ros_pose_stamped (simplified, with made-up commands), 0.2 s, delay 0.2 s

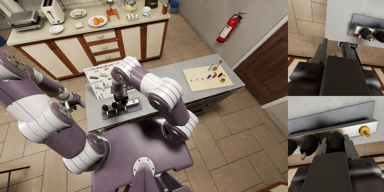R 386 46 939, 0 0 -100, 1 -100 0, 41. L 377 326 1050, 0 0 -100, 1 -100 0, 44. Base. Camera 4 -15 1714, 45 -13 -89, -27 -96 0
right_pose: {position: {x: 0.3864, y: 0.0455, z: 0.9386}, orientation: {x: 1.000, y: 0.006, z: -0.001, w: 0.001}}
right_gripper: {position: 0.0415}
left_pose: {position: {x: 0.3775, y: 0.3264, z: 1.0504}, orientation: {x: 1.000, y: 0.003, z: 0.000, w: 0.000}}
left_gripper: {position: 0.0442}
base: {forward: 0.0000, left: 0.0000, turn_left: 0.000}

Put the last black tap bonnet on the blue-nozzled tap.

right_pose: {position: {x: 0.3870, y: 0.0445, z: 0.9291}, orientation: {x: 1.000, y: 0.006, z: -0.001, w: 0.000}}
right_gripper: {position: 0.0379}
left_pose: {position: {x: 0.3775, y: 0.3263, z: 1.0505}, orientation: {x: 1.000, y: 0.003, z: 0.000, w: 0.000}}
base: {forward: 0.0000, left: -0.0001, turn_left: 0.000}
